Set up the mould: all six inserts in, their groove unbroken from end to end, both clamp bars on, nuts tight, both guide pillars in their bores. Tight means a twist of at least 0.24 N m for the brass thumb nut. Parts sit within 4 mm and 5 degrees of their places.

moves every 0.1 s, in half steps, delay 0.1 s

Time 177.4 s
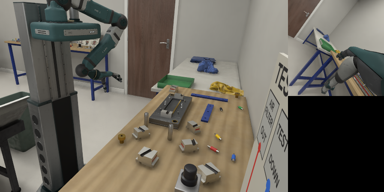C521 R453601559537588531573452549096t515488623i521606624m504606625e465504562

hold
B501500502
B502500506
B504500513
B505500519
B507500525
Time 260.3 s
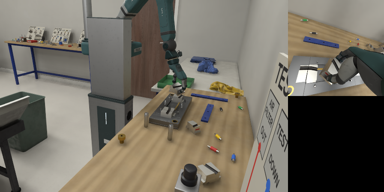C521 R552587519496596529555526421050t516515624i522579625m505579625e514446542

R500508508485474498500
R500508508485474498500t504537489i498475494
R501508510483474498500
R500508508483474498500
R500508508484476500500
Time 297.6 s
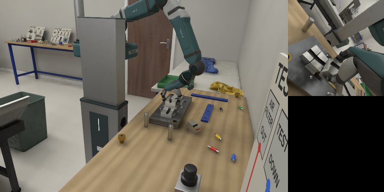C521 R541600496508598520408500539050t515514624i522579625m504579625e524476510

R500510500
R500510500
R501510502
R501506502
hold
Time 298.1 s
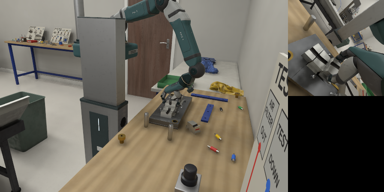C521 R541604496508598520408500539050t515514624i522579625m504579625e525478510

R498500501
hold
hold
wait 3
R500500500
R500502500498502501500
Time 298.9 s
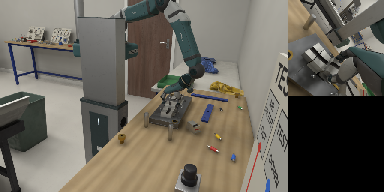C521 R541604496508598520408500539050t515514624i522579625m504579625e525479510

R502502499
R502502499
R500502500
R500504500
R500504500
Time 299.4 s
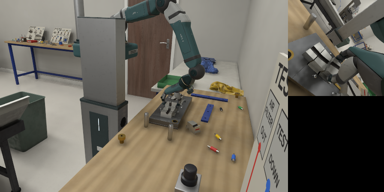C521 R541605496508598519408500540050t515514624i522579625m504579625e526480510

R500504500
R500504500
hold
R499502498
R499502496
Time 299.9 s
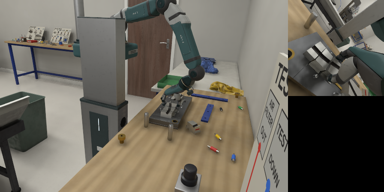C521 R541607496508598519408500540050t515514624i522579625m504579625e526481509

R497502497499500498500
R497502497
R497502497t503537490
R499502496502500499500
R499500496
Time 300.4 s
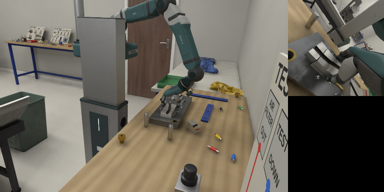C521 R540608495509598519408501540050t515514624i522579625m504579625e526481509

hold
R499498498
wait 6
Rt502521496i499486498m500492498
Rt500502500i500499500m500499500
Rt500498500i500502500m500502500
Rt500496500i500504500m500504500
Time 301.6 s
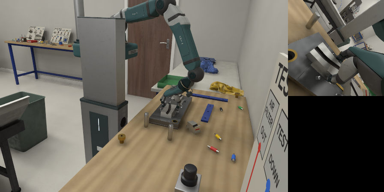C521 R540608495509598520408500540051t515513624i521579626m504580625e525482508

Rt500491500i500509500m500509500
R498500501t500491500i500510500m500510500
Rt500495500i500504500m500504500
Rt500500499m500499500
R500494500t500502500
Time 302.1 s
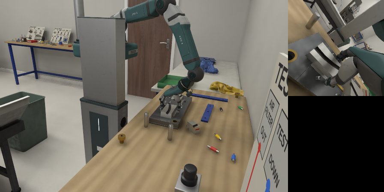C521 R540608495509598520408501540071t515504625i522590626m504590626e525482508

R500482500
R500466500t500499501i500501500m500501500
R500450500t500499500
R500440500t500495500i500505500m500506500
R500438500
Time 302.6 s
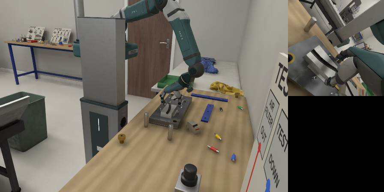C521 R540601495509598519408501540069t515505625i522589626m504588626e524476509

R500446500t500494500i499505500m500506500
R500458500
R500472500i500502500
R500484500
R500492500
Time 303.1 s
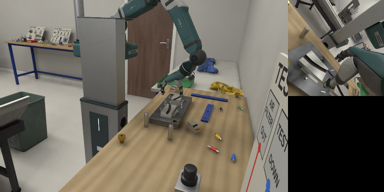C521 R540588495509598519408501540082t515498625i521595626m504596626e520466512

hold
R500498500
hold
hold
hold
B497500500
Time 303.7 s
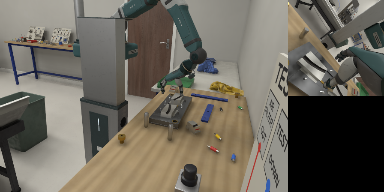C521 R540587495509598520408501540083t515498625i521595626m504596626e520466512

B489500500
R500500500 B481500500
B481500500
B490500500
hold
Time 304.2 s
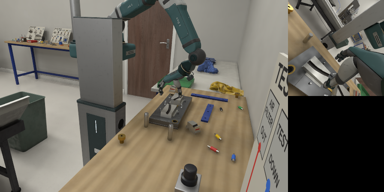C521 R537587488509598520408500540083t515498625i521595626m504596626e517466507

hold
hold
hold
hold
hold
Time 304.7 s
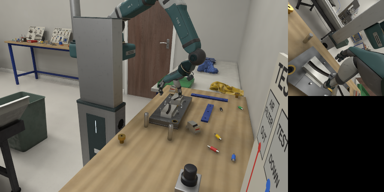C521 R537587488509598520408500540083t515498625i521595626m504596626e517466506

hold
hold
hold
R501498498500496494500
R505496495501490487500
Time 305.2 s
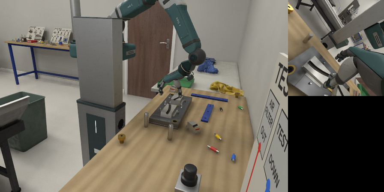C521 R537587489509598520408501539083t515498625i521595626m504596626e517466506

R507492488503484481500
R508490483502478477500
R510492483502476475500
R510492485500476475500
R510492485500476475500
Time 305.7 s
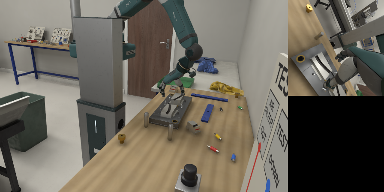C521 R540585485525594525404519522083t515498625i521595626m504596626e513461507

R509494485498474476500
R510496485498474476500
R510496485496474478500
R510496485496472478500
R510496485494472479500
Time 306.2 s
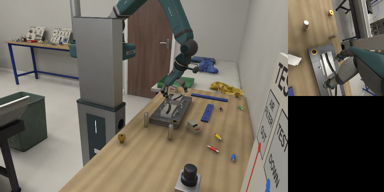C521 R544583481538587531409541498083t515498625i521595626m504596626e509456507

R512498484493472481500
R512498484493472481500
R512498484491472482500
R512498484492472484500
R512500484490472484500
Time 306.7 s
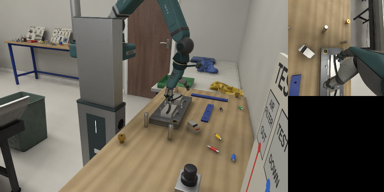C521 R547582477544582537422555471083t515498625i521595626m504596626e506453507

R512500484490472484500
R512500484488470485500
R512500484488470487500
R512500484488472487500
R512500484486472487500
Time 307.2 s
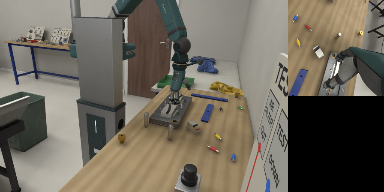C521 R551582472544580541442560445083t515498625i521595626m504596626e505452507

R513502486484470488500
R513502486485470490500
R513504486485472491500
R513506486483472492500
R511508487483472492500
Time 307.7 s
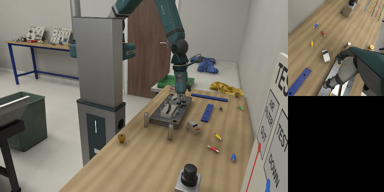C521 R554583468540581542466556424083t515498625i521595626m504596626e505452507

R511508487481472493500
R511510487481472493500
R511510487482472494500
R513510486482474494500
R513510488480474495500
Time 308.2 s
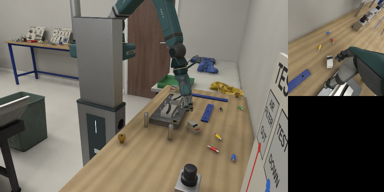C521 R557586465535586538492543410083t515498625i521595626m504596626e505454505

R511512489480474495500
R511512489478474495500
R511512489479474497500
R511514489479476497500
R514516490479476497500
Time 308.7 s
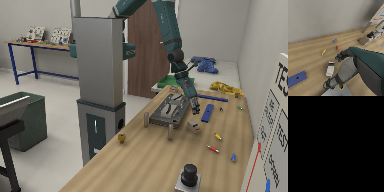C521 R560589461529591528517524405083t515498625i521595626m504596626e507457504

R514516492479476499500
R512514491479478499500
R510512491479480499500
R508512492481482499500
R507510494485488500500
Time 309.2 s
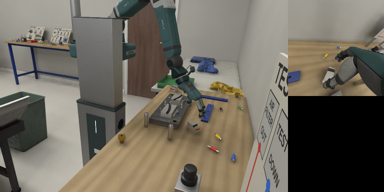C521 R563594458525596516537505407083t515498625i521595626m504596626e510462502

R503506497492492500500
hold
hold
R500500500
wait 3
R500508500
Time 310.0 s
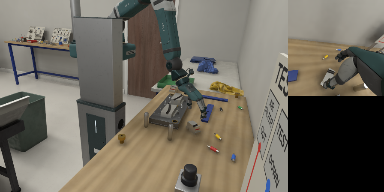C521 R564595457524596512542501409083t515498625i521595626m504596626e511464501

R500520500
R499530498498500501500
R498536499
R498540499
R498542499
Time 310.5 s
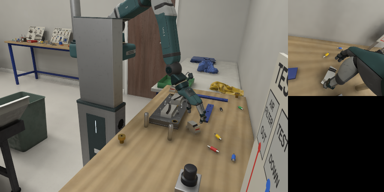C521 R564601457524596511542500409083t515498625i521595626m504596626e513469499

R498542499t500508501i500496501m500498500
R499540498t500503500i500497500m500497500
R500532500t500509501i500495501
R500522500t500499499i500500499
Rt500509500i500496500m500496499
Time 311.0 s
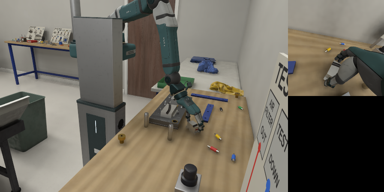C521 R564612456524596511542500409075t515503625i521592626m504593626e515478496

R500502500t500497499i500501499m500499499
hold
Rm500502500
Rt500504500i500496500m500495501
Rt500505500
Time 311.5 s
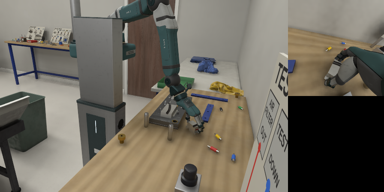C521 R564613456524596511542500409074t515503624i521592625m504592625e516480496

Rt500505500i500495500m500495500
Rt500504500i500496500m500495500
Rt500504500i500495500m500495500
Rt500504500i500495500m500495500
Rt500504500i500495500m500495500
Rt500504500i500495500m500500499
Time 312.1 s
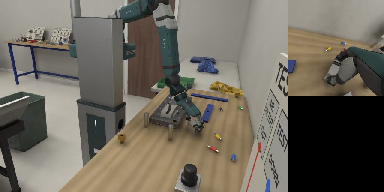C521 R564613456524596511542500409057t515511624i521582625m504583626e516480496

Rt500499500i500495500
Rt499500500i500499500m500499500
Rt500514499i500491499m500495500
Rt502529495i499483497m500490499
Rt503538490i499476494m500488497
hold
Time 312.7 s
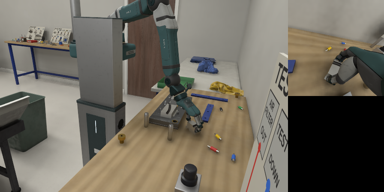C521 R564613456524596511542500409051t515514624i521579625m504580625e516480496

R500500500t503537490i499474494m500486497
Rm500487497
hold
R500498500
R501488502
R499474502
R498458501
R498446501
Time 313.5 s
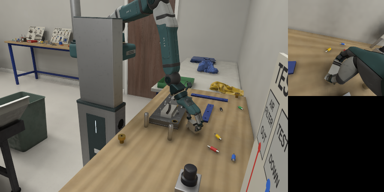C521 R564610457524596511542500409050t515514625i521579625m504579625e515477496

R499442502500500500500
R499442502
R498442501
R500444500
R502444499
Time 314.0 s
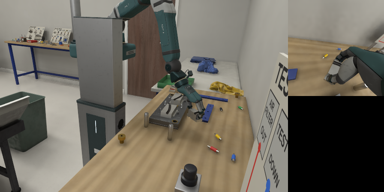C521 R563595457524596511542500409050t515514625i521579625m504579625e511464501

R502446499
R502454499
R502466499
R500482500
R500494500
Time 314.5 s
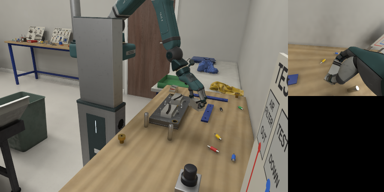C521 R563582457524596511542500409050t515514625i521579625m504579625e506455505

hold
hold
B499500500
B492500500
B478500500
B463500501
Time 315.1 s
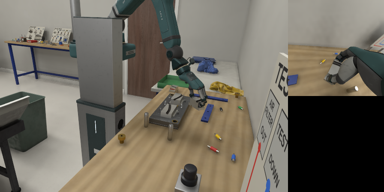C521 R563582456524597511542500409050t515514625i521578625m504579625e506455504

B451500501
B445500501
B445500501
B449500501
B457500501
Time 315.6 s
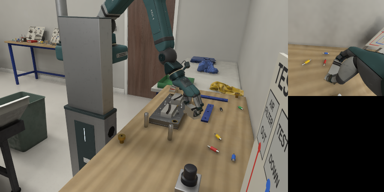C521 R552582432524596511542500409050t515514625i521579625m504579625e494455481

B470500501
B486500500
hold
hold
hold
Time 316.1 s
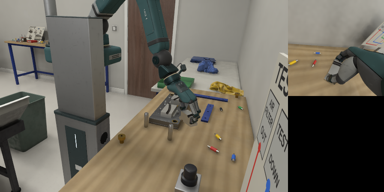C521 R546582421524596511543500410050t515514625i521578625m504579625e489455469

hold
hold
hold
hold
hold
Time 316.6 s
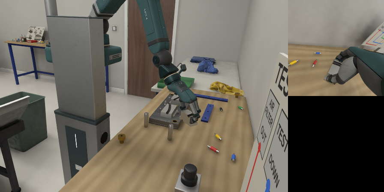C521 R546582421524596511543500409050t515514625i521578625m504579625e489455469

R500498506499494504500
R500498515499488511500
R501498520498480515500
R500496525497474519500
R501498527497472521500
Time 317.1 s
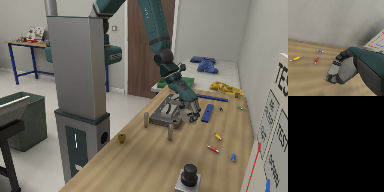C521 R546582423516598512550502414050t515514625i521579625m504579625e489454471

R503498526497472519500
R503498528497470519500
R503498528497470519500
R503498528499470519500
R503498528499470519500
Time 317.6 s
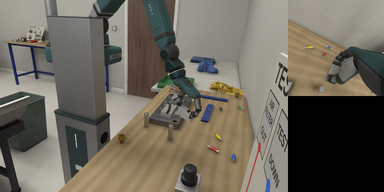C521 R546582431494599510571511430050t515514625i521579625m504579625e490452474

R503498528498470517500
R503498528498470517500
R504498530498470517500
R504500530500468516500
R504500530500468516500
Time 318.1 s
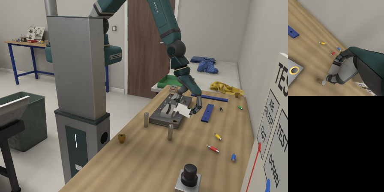C521 R545582438475597504585524453050t515514625i521579625m504579625e492451477

R503498528500468515500
R503498528500468515500
R503500526500470515500
R501500527500468515500
R501500529502468514500
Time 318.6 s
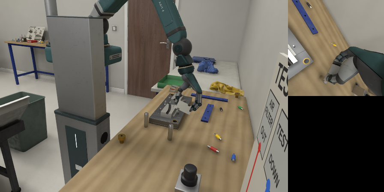C521 R546582445462592494591537480050t515514625i521579625m504579625e495452480

R501500529502468514500
R501500529501468512500
R501500527501468512500
R499500527501468512500
R499500527503468512500
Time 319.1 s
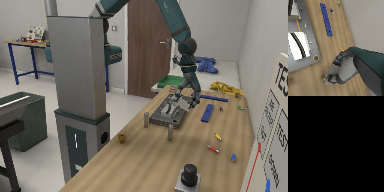C521 R545582452454587481587548509050t515514625i521579625m504579625e498452484

R499500527504468514500
R501500527504468514500
R501500527503468512500
R501500527503466510500
R501500527505466511500
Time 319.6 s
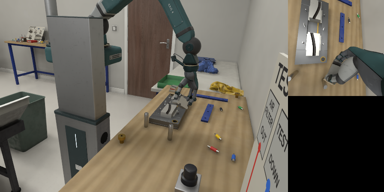C521 R545582459452582469574557536050t515514625i521579625m504579625e501454487

R500500525505468511500
R500500525505468511500
R498500525505468511500
R498500525505468509500
R500502525506468509500
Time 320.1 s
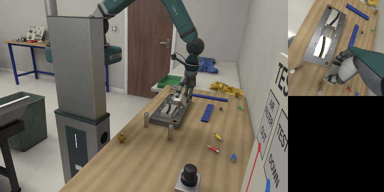C521 R545582465456579458553561559050t515514625i521579625m504579625e504455491

R502502524507468511500
R500502525507468511500
R498502523507468511500
R498504523507468511500
R498504523508470508500
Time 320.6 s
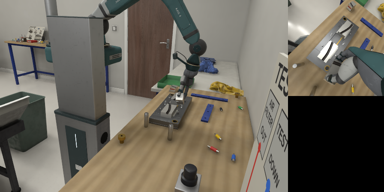C521 R546583472463578450526561575050t515514625i521579625m504579625e507457494

R498504523508470508500
R496504524509468510500
R498506523509468510500
R498506525508470508500
R498506525508470508500
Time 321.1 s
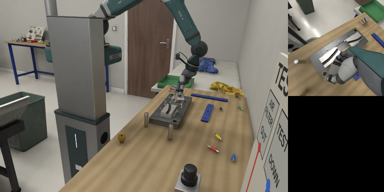C521 R546584478472579446497555583050t515514625i521579625m504579625e510460498

R498504523511470510500
R495504522511470510500
R495506522511472510500
R498506523510472508500
R500506523510472508500
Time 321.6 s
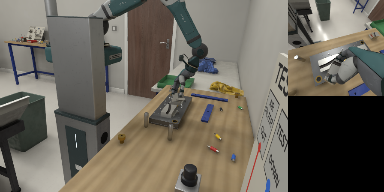C521 R545586485480583447468546583050t515514625i521579625m504579625e513463501

R499506521511472510500
R497508519513472509500
R497508519513474509500
R497506521512474507500
R497508521512474507500
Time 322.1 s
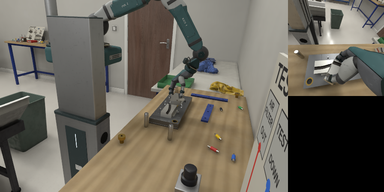C521 R545589491487587452444533576050t515514625i521579625m504579625e516466505

R497508519513476509500
R499506519513476509500
R499506519513476509500
R497508519512478507500
R497508519512478507500
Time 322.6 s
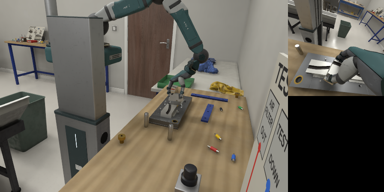C521 R545591497490591460425519563050t515514625i521579625m504579625e518470508

R497508519513478509500
R497508519513478509500
R499506519512480507500
R501506518512482507500
R500506515510484506500
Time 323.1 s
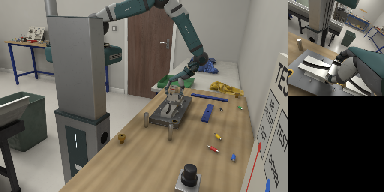C521 R544593502491595470412507547050t515514625i521579625m504579625e520474512

R500504508507490504500
R499500504505494503500
hold
R498498501t504537489
hold
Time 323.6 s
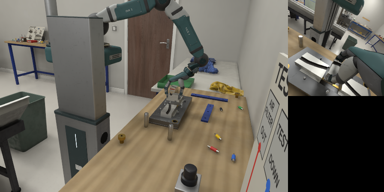C521 R544594505490596474408501539050t515514625i521579625m504579625e521476513

R500500500
hold
hold
hold
R499502498502498499500
R499506498
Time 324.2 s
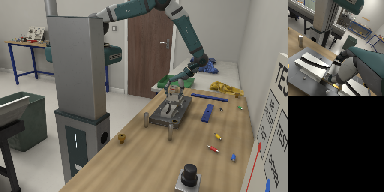C521 R544595505490596474408501539050t515514624i521579625m504579625e521476513

R499508498502498501500
R499510498
R501510498
R501510498
R499510498
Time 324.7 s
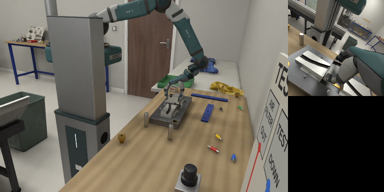C521 R545598504490597476408500538050t515514624i521579625m504579625e522479513

R500510500
R500508500
R500508500
R499510498
R499510498
